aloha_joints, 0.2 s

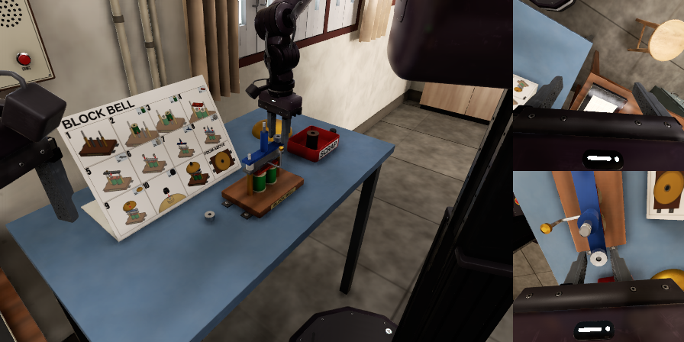R joints 83 49 -116 116 -62 -18 -88, 356 -195 972, 0 0 -100, 87 -49 0, 36. L joints -32 125 11 100 -60 24 120, 450 441 1158, 0 0 -100, 0 100 0, 110. Torso joints 920. Base. Camera 180 572 1382, 25 -79 -56, -96 -29 0
[-0.553, 2.174, 0.199, 1.744, -1.048, 0.423, 2.091, 1.00, 1.440, 0.864, -2.029, 2.020, -1.090, -0.316, -1.531, 0.33, 0.920, 0.000, 0.000, 0.000]

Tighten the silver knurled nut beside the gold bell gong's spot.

[-0.554, 2.174, 0.200, 1.744, -1.047, 0.423, 2.091, 1.00, 1.500, 0.838, -2.104, 2.023, -1.049, -0.293, -1.988, 0.32, 0.920, 0.000, 0.000, 0.000]
